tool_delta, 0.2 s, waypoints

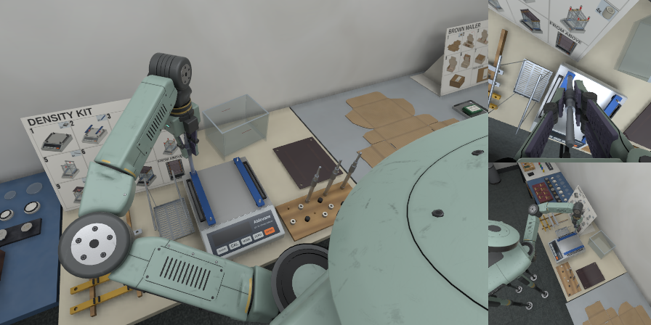R -153 533 502, 0 100 0, 64 0 76, 14. Base. Camera 1542, 1 76 65, 100 -1 0

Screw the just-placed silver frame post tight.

R500500501500499559494 B500500500
